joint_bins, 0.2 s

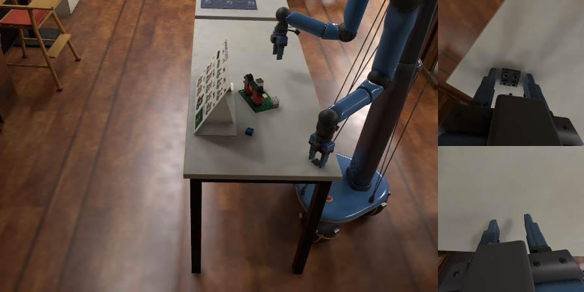R joints 18 -4 106 0 -103 -32, 395 -316 97, 0 0 -100, 25 -97 0, 46. L joints 39 -10 97 0 -87 -6, 304 398 12, 0 0 -100, 54 -84 0, 50. Torso joints 787. Base. Camera 777 1619 1203, -4 -74 -67, -100 2 4

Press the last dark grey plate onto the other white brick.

128 128 128 128 128 128 126 128 128 128 128 128 128 26 128 128 128 128
